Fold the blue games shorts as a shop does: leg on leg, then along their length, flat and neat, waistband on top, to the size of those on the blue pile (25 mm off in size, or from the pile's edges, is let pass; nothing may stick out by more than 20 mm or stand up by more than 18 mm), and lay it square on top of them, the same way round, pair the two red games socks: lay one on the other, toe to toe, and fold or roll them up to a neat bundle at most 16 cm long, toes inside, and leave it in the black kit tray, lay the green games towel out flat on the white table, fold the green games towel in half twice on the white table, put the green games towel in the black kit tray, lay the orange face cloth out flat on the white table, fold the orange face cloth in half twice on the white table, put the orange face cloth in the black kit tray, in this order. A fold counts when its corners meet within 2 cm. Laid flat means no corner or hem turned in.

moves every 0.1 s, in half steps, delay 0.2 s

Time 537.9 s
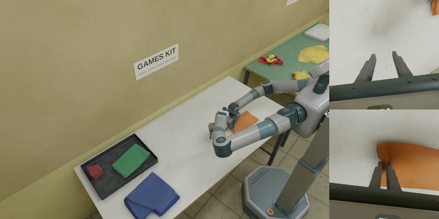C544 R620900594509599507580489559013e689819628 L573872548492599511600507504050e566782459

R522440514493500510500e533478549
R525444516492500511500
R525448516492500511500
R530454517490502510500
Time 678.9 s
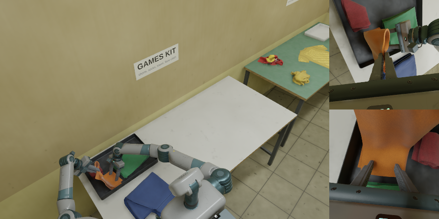C544 R379898487471591472432500573063e482828486 L365851472541587528572451549006e359807372

hold
hold
hold
hold
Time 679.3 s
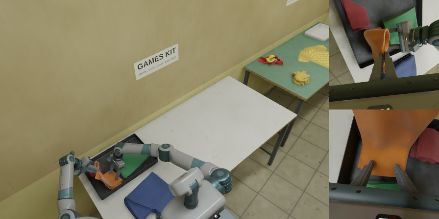C544 R379898488470591473434500575063e483828487 L365851472541587528572451549006e359807372

R506490499502500501497
R507480498502502501508
R511472496504508495500
R519470492507514490500
R525474487512520484497
R531478483515526481500
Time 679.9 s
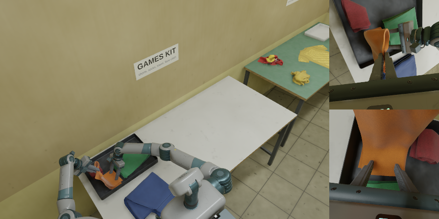C544 R380896488470592474435500576061e484827488 L365851472541587528572451549006e359807372

R532486481513528480500
R533492483511530478497
R532498484510530477500
R531498486510530477497e475478481
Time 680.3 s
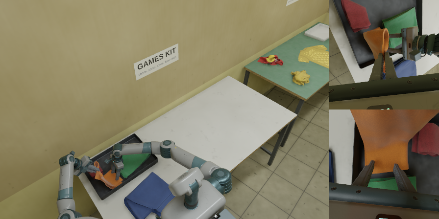C544 R384893486476596485446500584058e485824491 L365851472541587528572451549006e359807372

R531500486508530476500
R531500486509530479497
R530502487509528479500
R527502491507526480497
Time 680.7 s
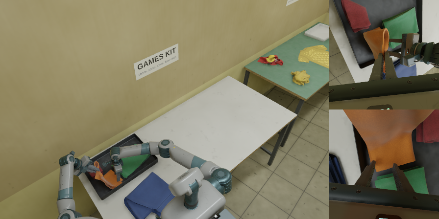C544 R389893483487599494462501593052e483820489 L365851472541587528572451549006e359807372

R520502493505520486500
R514500495504514491497
R510500497
R507498498500502497497
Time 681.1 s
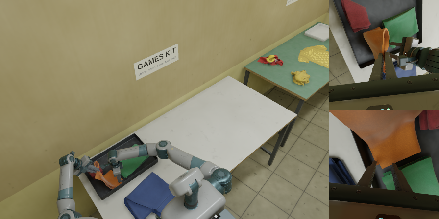C544 R393894481498600499477501597046e480819486 L365851472541587528572451549006e359807372

hold
R504498498500500500497
hold
R503498500500500500497
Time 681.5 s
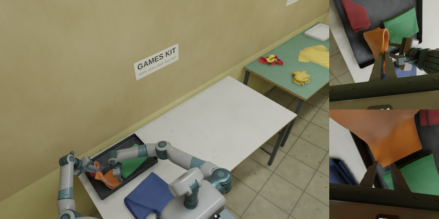C544 R393894481500600500480500598037e479819485 L365851472541587528572451549006e359807372

hold
R503498500500500500497
hold
R504498498500500500497
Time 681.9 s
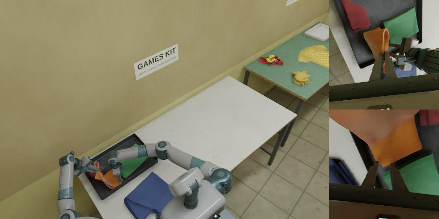C544 R393894481500600500480500598034e479819485 L365851472541587528572451549006e359807372

hold
R504498498500500500496
R507498498500506500500
R512502494500512500500
